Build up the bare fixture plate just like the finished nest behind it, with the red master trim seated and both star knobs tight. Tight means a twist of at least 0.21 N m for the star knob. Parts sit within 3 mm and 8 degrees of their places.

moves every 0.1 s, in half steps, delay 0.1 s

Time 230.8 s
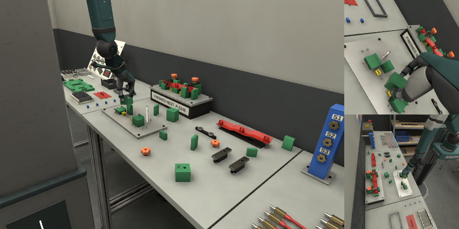C524 R450583479502597476546520586017t515524624i516568625m507545562e425440449

R495488496479466500500
R495488496479466500500
R497490495481466499500
R497490495482466501500
R496490498482466501500
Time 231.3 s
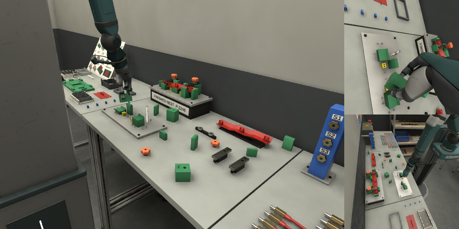C524 R450580478511592463522534592017t515524624i516568625m507545562e422438448

R499490498480464502500
R501494497481464504500
R502496499483464503500
R499498498484464505500
R502498499484464505500
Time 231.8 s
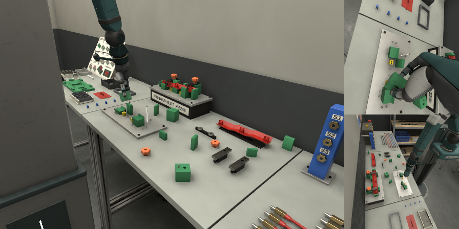C524 R450578477523586454492548587017t515524624i516568625m507545562e422438449

R503500498485466506500
R503502498485464506500
R501502497485464506500
R502502499486464508500
R503500498488464507500t503520495i502482495
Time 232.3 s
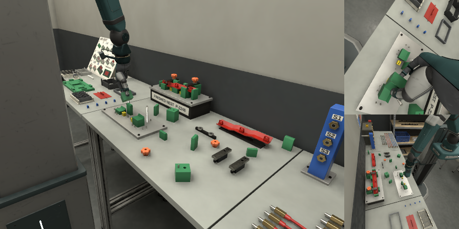C524 R451578476534581452463558573017t515524624i516568625m507545562e422440451

R502500496489464509500
R504500495487464510500
R505502497488464511500
R506502499490464510500
R505502497491464512500
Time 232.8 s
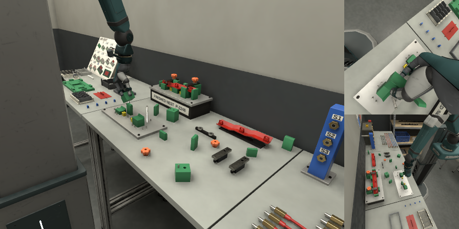C524 R452579476542579456438560550017t516525624i515569625m507545562e424443453

R504502495491464512500
R504500495492464514500
R503500498492464514500
R503500498491466517500
R502502496491466517500
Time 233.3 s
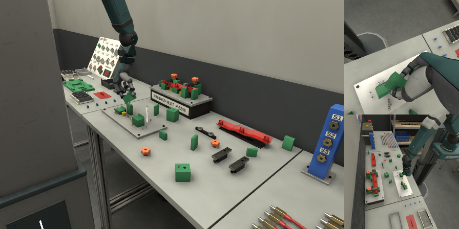C524 R454579475546582464419555522017t516525624i515569625m507545562e425447455

R502502496494466517500
R502502496496466516500
R503500498497466518500t501519495i503481495
R506500499495466519500
R506500499496466521500
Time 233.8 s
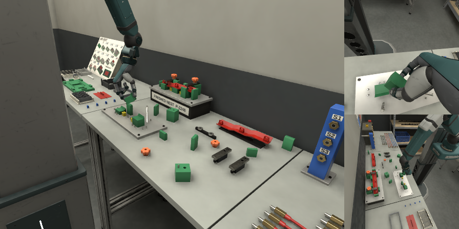C524 R455580474542587474409542493017t516525624i515569625m507545562e428450456

R506500499496468521500
R504500500499468522500
R506500499499468522500
R506500499500468523500
R508500498501470525500
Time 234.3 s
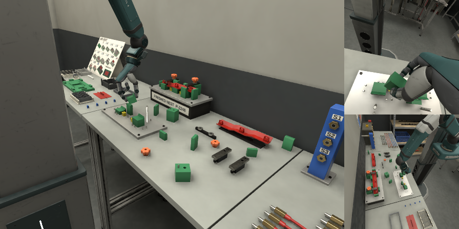C524 R456580474529594483410521463017t516525624i516569625m507545562e431455456

R507500496501470525500
R506500499501472525500
R503500498502474524500
R504500500503478521500
R503502498502484515500
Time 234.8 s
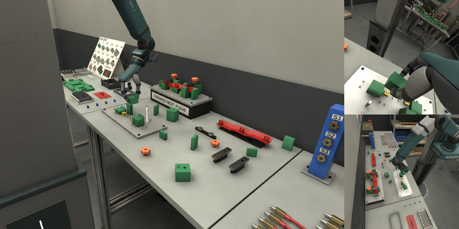C524 R457580474513599489418504443017t516525624i516569625m507545562e434460457

R503502498502490511500
R502500499
R500498500501498502500
hold
hold
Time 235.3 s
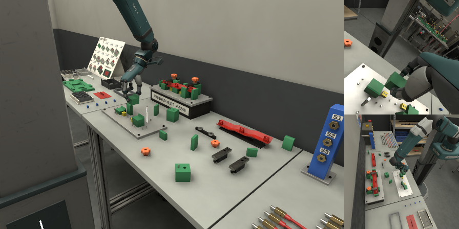C524 R458580473507599491422500438017t516525624i516569625m507545562e435461457

hold
hold
R500500500
R502500499
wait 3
B501500500
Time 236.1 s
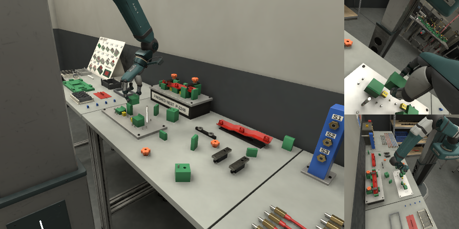C524 R458580473507599491421500438017t516525624i516569625m507545562e435461457

B509500500
B520500501
B526500501
Rt500519495i502480494 B521500501
hold
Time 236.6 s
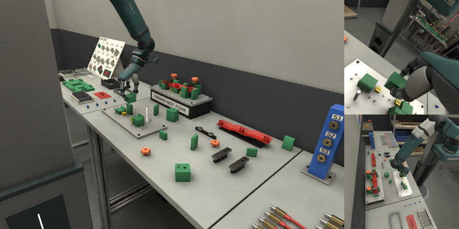C524 R452580482507599491422500438017t516525624i515569625m507545562e429461463

hold
hold
hold
hold
hold
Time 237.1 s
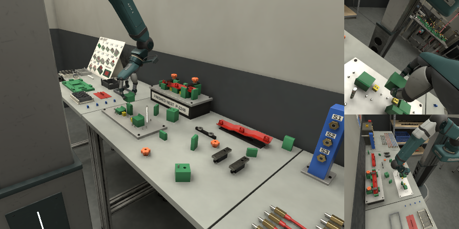C524 R452580481507599491422500438017t515525624i515569625m507545562e429461464

hold
hold
hold
R497512502
R493528504502498499500
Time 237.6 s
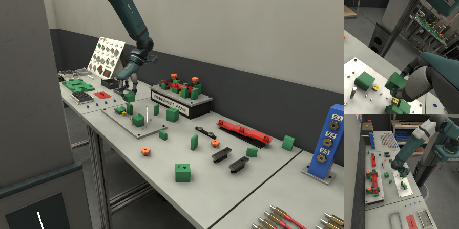C524 R452581481507599491422500438017t515525624i515569625m507545562e429462464

R491546505502496499500
R492556507
R495558503
R498552501
R499538498
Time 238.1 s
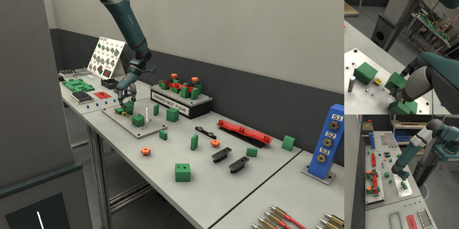C524 R451595482507599492423500437017t515525624i515569625m507545562e430472467

R499524498
R498514501
R499512503
R500508504
R502508503
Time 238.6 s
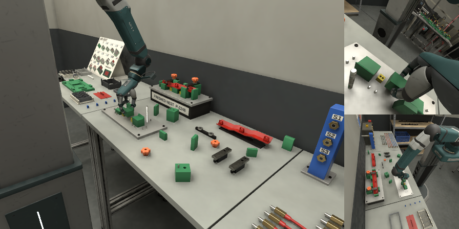C524 R451599482508599492423501436017t515525624i515569625m507545562e431476468

R502506503
R502506503502498499500
hold
R500502500500500500500
hold
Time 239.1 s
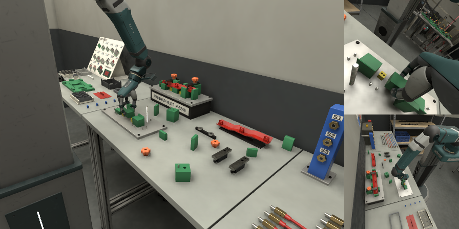C524 R451600483508599492423501436017t515525624i515569625m507545562e431477468

hold
hold
hold
R498498501
hold
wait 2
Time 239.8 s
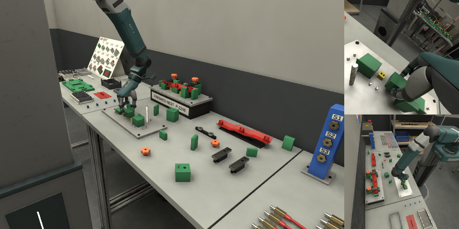C524 R451600483508599492423501436017t515525624i515569625m507545562e431477469

hold
R499502498
R501502497502500499500
R501504497
R502502499
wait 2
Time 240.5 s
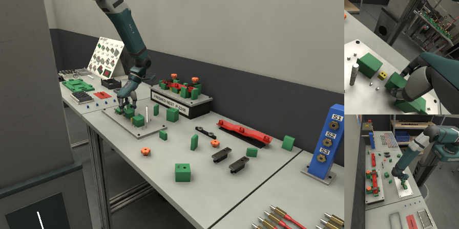C524 R451601483508599493423502436017t515525624i515569625m507545562e431477468

hold
R500500500
R500502500
hold
R501502502
R501502502
R500502500
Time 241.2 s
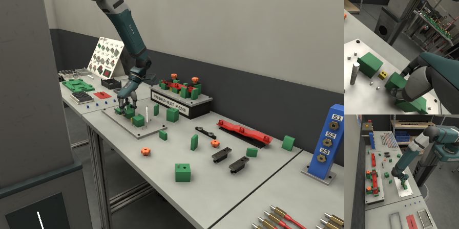C524 R451601483508599493423502436017t515525624i515569625m507545562e431478468

R500504500
R500504500
R500504500
R500504500
Rt500518495
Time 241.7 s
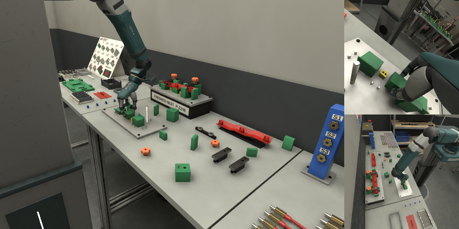C524 R451602483508599493423502436017t515525624i515569625m507545562e431479469

R500502500
R500502500
hold
R500504500
hold
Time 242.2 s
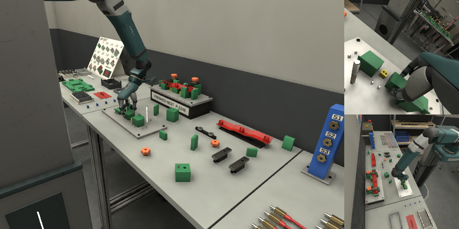C524 R451603483508599493423502436017t515525624i515569625m507545562e431479469

R500504500
R500504500
hold
hold
Rt501514497i503485496
R500500500t500505499i501495499
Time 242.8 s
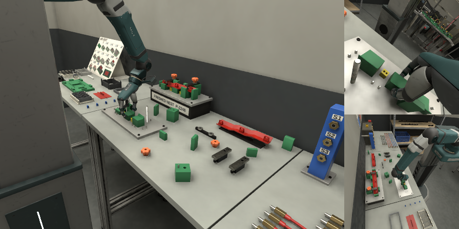C524 R451603483508599493423502436017t514525624i515569625m507545562e431480469

Rt500499500i500501500
Rt500497500i499503500
R500500500t500495500i500505500
Rt500493500i500507500m500499505
Rm500498507
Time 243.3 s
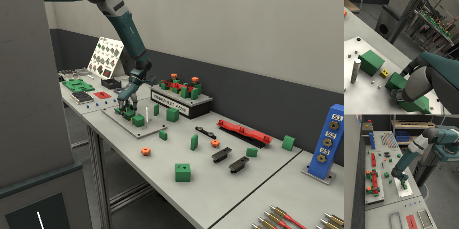C524 R451603483508599493423502436024t514520624i515573625m507545562e431480469

Rt501497500i500503500m500499508
Rm499500506
R500496500i500499500m499500505
R500488500
R499470498m500500502
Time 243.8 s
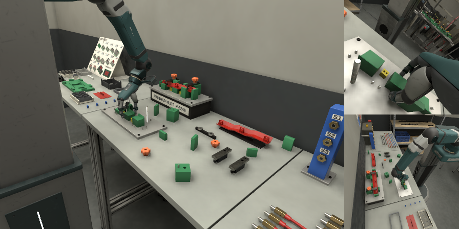C524 R451602483508599493423502436029t515516624i515577625m506543573e431479468

R499450494500502500500i500501500
R507430480499508498500
R515426461496516498500t500498500i500502500
R528444436495526496500
R537468416493534495500t500497500i500503500
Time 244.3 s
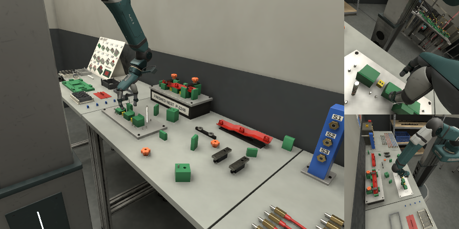C524 R453588477509599491419502442030t515515624i515578625m506544574e433464462

R538480406493538495500
R537482407493538495500t500496500i500504500
R534484411493538495500t500497500
R534484416493538495500t500497500i500503500
R530486423491534496500
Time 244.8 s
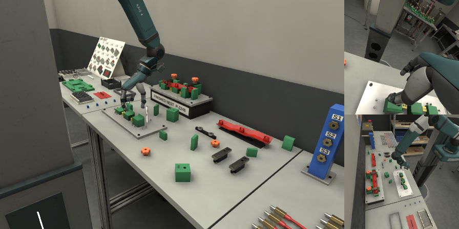C524 R463583453509598483404504472037t515511624i515583625m506544574e442458445

R524488433494530497500t500498500
R516490452495522499500
R512492468496514498500
R506496487497508499500
hold
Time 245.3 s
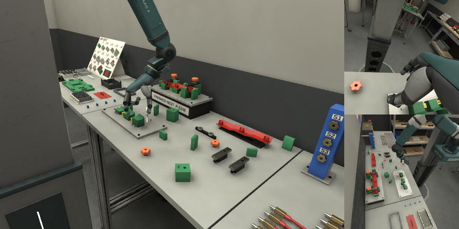C524 R469580438507597477400506493039t515509624i515584625m506544574e446457436

hold
hold
hold
B497500500
B488500499
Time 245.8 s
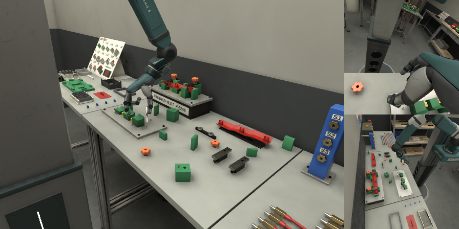C524 R469580439507597476400505493039t515509624i515584625m506544574e446457436

B474500497
B461500495
B449500494
B441500493
B435501492
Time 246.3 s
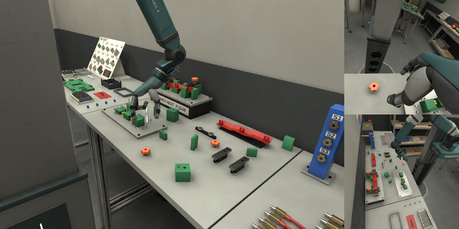C524 R480581424507597476400505494039t515509624i515584625m506544574e459457419

B434501492
B434501493
B439500495
B446500495
B456500495
